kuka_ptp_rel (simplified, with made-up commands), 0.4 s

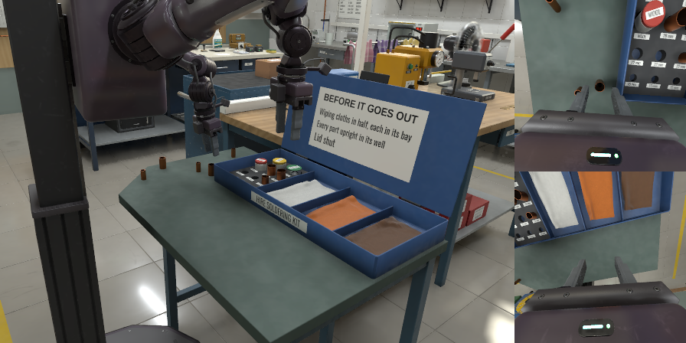R joints 127 49 -120 126 -75 19 163, 391 -193 282, -1 0 -100, 0 -100 0, 53. L joints 73 66 -99 120 -66 -27 147, 389 259 92, 17 3 -98, 13 -99 0, 42. Torso joints 785. Base. Camera -146 -984 562, 46 80 -37, 87 -49 3

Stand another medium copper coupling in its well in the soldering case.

R: PTP_REL {A1 0.18, A2 0.04, A3 0.11, A4 0.07, A5 -0.13, A6 0.19, A7 0.03}
L: PTP_REL {A1 1.81, A2 0.19, A3 -2.96, A4 0.10, A5 1.61, A6 0.03, A7 -0.27}
SET_torso({t1 -1.2})
